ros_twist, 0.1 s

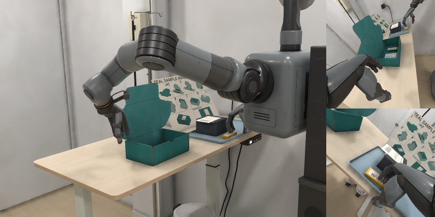R 488 -285 923, -6 0 -100, 96 28 -6, 52, tips 16 12 124, 27 81 125, 6 80 124, -16 81 121. L 464 374 1038, -12 -13 -98, -73 68 0, 70, tips 17 -3 124, 28 -90 125, 6 -90 125, -16 -90 121. Base. Camera -587 1022 1392, 76 -61 -21, -63 -78 -3

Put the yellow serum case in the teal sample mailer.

right_twist: {linear: {x: 0.035, y: -0.097, z: -0.001}, angular: {x: 0.00, y: 0.00, z: 0.00}}
right_gripper: {position: 0.053}
right_thumb: {thumb_x: 0.000, thumb_y: 0.000, thumb_z: 0.000}
right_index: {index_x: 0.000, index_y: 0.000, index_z: 0.000}
right_middle: {middle_x: 0.000, middle_y: 0.000, middle_z: 0.000}
right_ring: {ring_x: 0.000, ring_y: 0.000, ring_z: 0.000}
left_twist: {linear: {x: 0.000, y: 0.000, z: 0.000}, angular: {x: 0.00, y: 0.00, z: 0.00}}
left_gripper: {position: 0.071}
left_thumb: {thumb_x: 0.000, thumb_y: 0.000, thumb_z: 0.000}
left_index: {index_x: 0.000, index_y: 0.000, index_z: 0.000}
left_middle: {middle_x: 0.000, middle_y: 0.000, middle_z: 0.000}
left_ring: {ring_x: 0.000, ring_y: 0.000, ring_z: 0.000}
cmd_vel: {linear: {x: 0.000, y: 0.000}, angular: {z: 0.00}}
